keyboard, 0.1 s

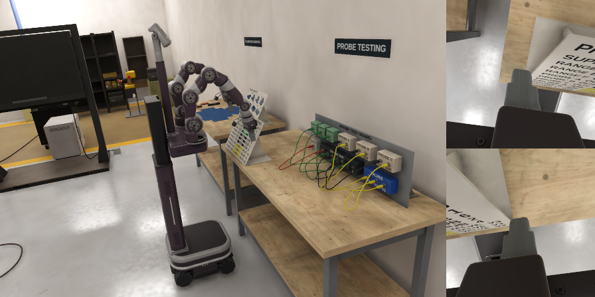R 116 681 1910, 17 98 5, 31 0 -95, 0. L 3 606 2385, 23 97 6, 30 -1 -95, 0. Base. Camera 867, -4 35 93, 99 10 0

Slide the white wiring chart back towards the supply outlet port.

L> a8 f19 s2 j1
